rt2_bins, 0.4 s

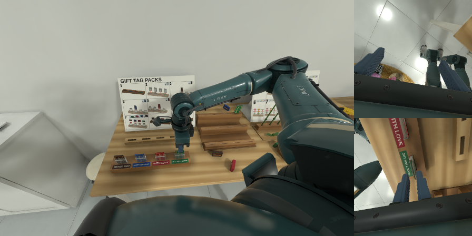R 346 -185 114, -2 1 -100, 92 -39 -3, 15. L 352 378 213, 0 0 -100, 0 -100 0, 110. Base. Head -28 42. Camera 103 -39 532, 65 -35 -67, -47 -88 0

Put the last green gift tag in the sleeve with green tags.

0 134 99 134 128 128 128 207 128 128 128 128 128 128 0 128 128 128 128 128
